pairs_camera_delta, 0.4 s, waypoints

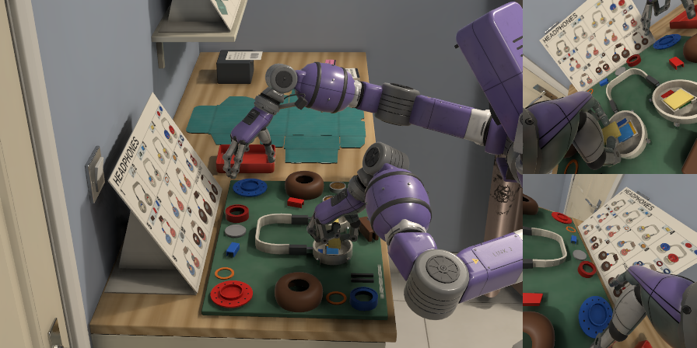R -24 -21 1918, 3 88 48, -81 30 -50, 96, tips 16 -12 123, 24 105 124, 7 106 126, -10 40 66. L 152 146 1659, 7 87 48, 100 -4 -7, 12, tips 17 -28 107, 17 -64 108, 6 -44 67, -10 -41 60. Base. Camera 988, -3 -87 -48

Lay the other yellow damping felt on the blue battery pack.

R: position x=+0 y=+0 z=+0 thumb thumb_x=+0 thumb_y=+0 thumb_z=+0 index index_x=+1 index_y=+0 index_z=+0 middle middle_x=+0 middle_y=+0 middle_z=+0 ring ring_x=+0 ring_y=+0 ring_z=+0 | L: position x=-2 y=+8 z=+28 rotation rx=+0.0 ry=+1.3 rz=+0.7 grip=-3 thumb thumb_x=+0 thumb_y=-2 thumb_z=-1 index index_x=+1 index_y=+4 index_z=-2 middle middle_x=+0 middle_y=+0 middle_z=+0 ring ring_x=+0 ring_y=+0 ring_z=+0 | base forward=+0 left=+0 turn_left=+0.0
